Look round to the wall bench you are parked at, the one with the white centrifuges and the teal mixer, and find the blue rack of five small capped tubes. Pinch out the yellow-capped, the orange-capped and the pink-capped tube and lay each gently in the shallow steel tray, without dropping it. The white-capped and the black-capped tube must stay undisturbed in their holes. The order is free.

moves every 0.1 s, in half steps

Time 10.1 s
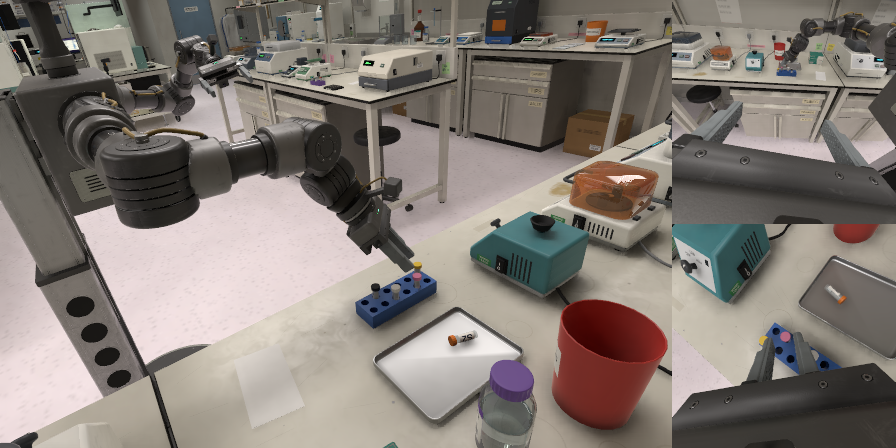C529 R521603403561579489483500401027e435538368 L416542558552533421415517451110e341559637

hold
R498500499500500500500
hold
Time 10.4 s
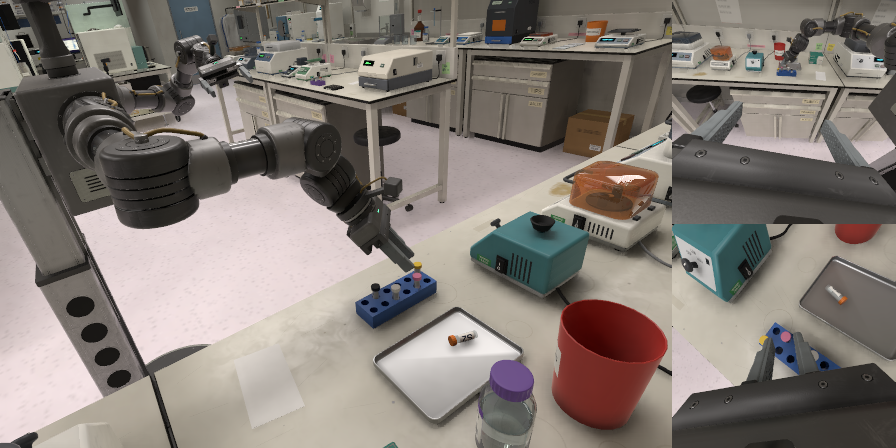C529 R521604403561579490483500401027e435538368 L416542558552533421415517451110e341559638

R500500500
R503506500
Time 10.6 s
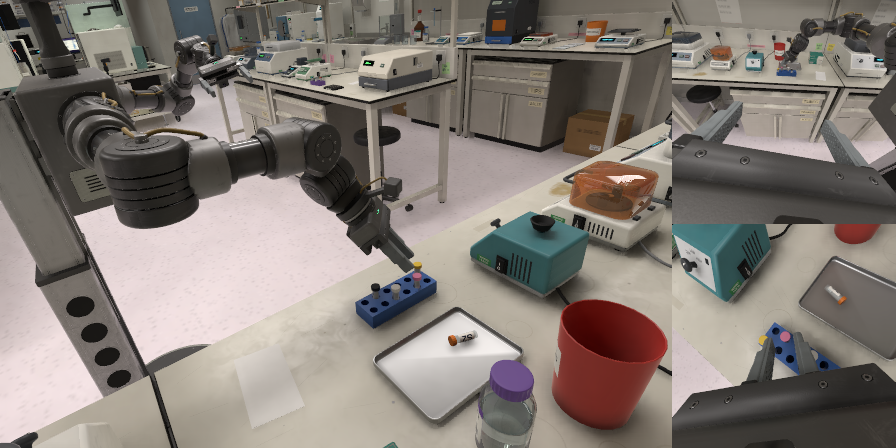C529 R521604403561579490483500401027e435538368 L416542558552533421415517451110e341559637

R506514500
R508526499
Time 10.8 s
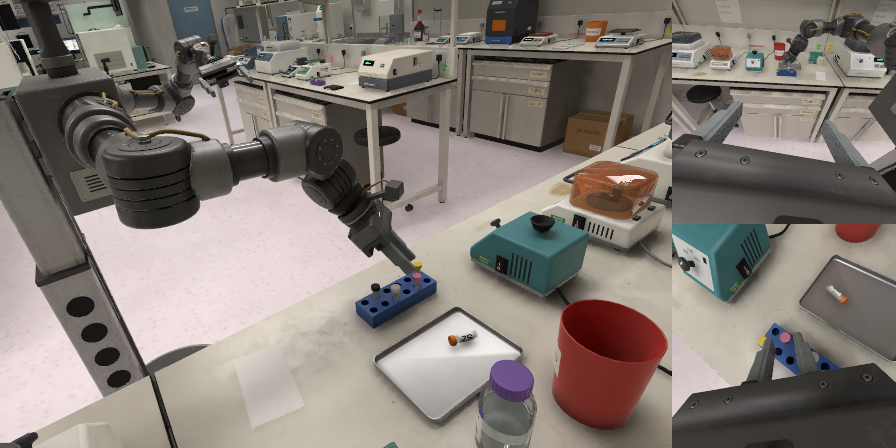C529 R522605403561579490483500401027e435539368 L416542558552533421415517451110e341559637

R508532499
R510532498
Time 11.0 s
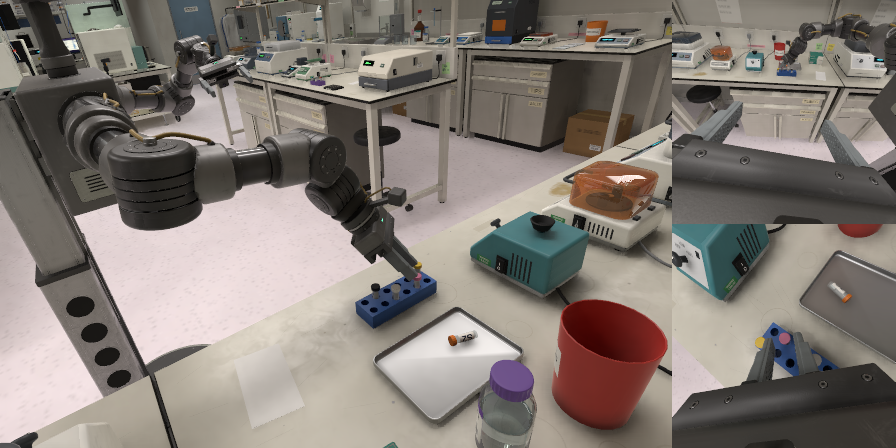C529 R522608403561579490483500401027e436540368 L416542558552533421415517451110e341559637

R510528498
R507522501
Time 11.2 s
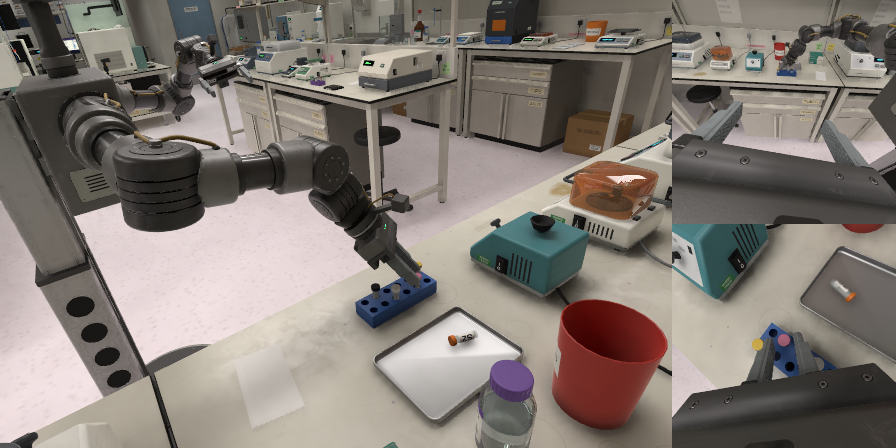C529 R524612402561579490483500401027e437541369 L416542558552533421415517451110e341559637

R504514501
hold
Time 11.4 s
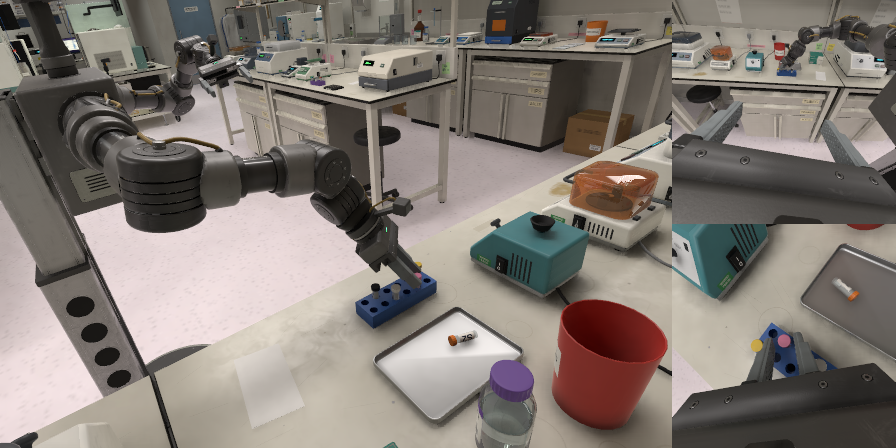C529 R524613402561579490483500401027e437541369 L417542558552533421415517451110e341559637

hold
hold
R498500499500500500485
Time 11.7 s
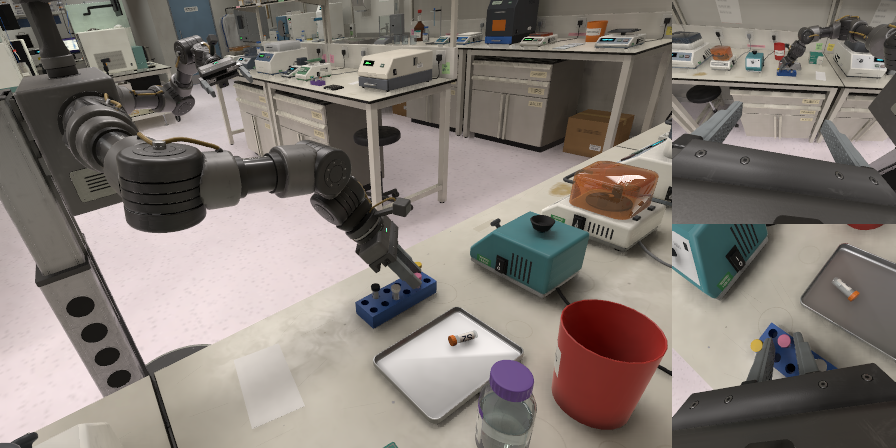C529 R524613402561579490483500401027e437541369 L416542558552533421415517451110e341559638

hold
hold
